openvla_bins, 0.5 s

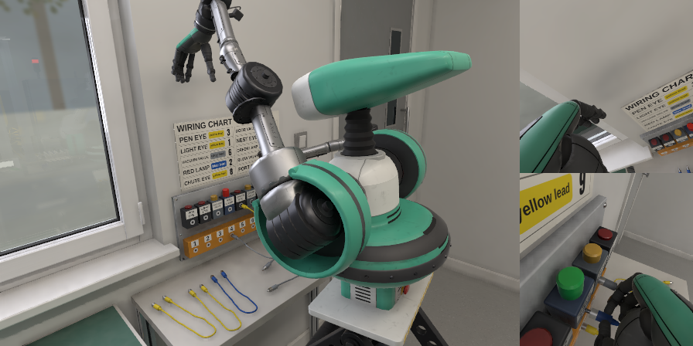R 71 107 1366, -30 85 42, 74 -7 67, 2, tips 18 34 107, 18 57 109, 7 45 62, -10 43 56, -22 42 51. L -179 -277 943, 2 96 29, 79 16 -59, 96, tips 15 12 123, 21 -106 124, 4 -106 125, -13 -107 122, -28 -104 102. Base. Camera 666, -5 -96 -27

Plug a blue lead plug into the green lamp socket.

128 127 129 128 128 128 0 128 130 126 129 126 127 128 128 128 128 128 128 128 128 128 128 128 128 128 128 128 255 128 128 128 128 128 128 128 128 128 128 128 128 128 128 128 128 128 128
